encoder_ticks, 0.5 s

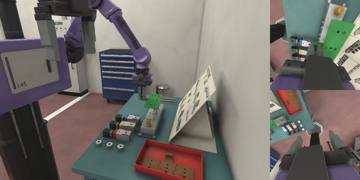R joints 145 23 60 83 99 117 -171, 478 -105 424, 0 0 -100, 0 -100 0, 94. L joints 152 6 -14 117 13 -39 93, 433 345 134, 0 0 -100, 98 19 0, 11. Torso joints 799. Base. Camera 773 -366 468, -44 82 -35, 88 47 -2
3693,2315,2735,2989,3174,3379,101,94,3776,2113,1888,3385,2198,1602,3112,11,799,0,0,2048

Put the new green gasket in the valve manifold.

3694,2316,2735,2990,3174,3379,101,94,3764,2116,1891,3387,2193,1617,3103,0,799,0,0,2048
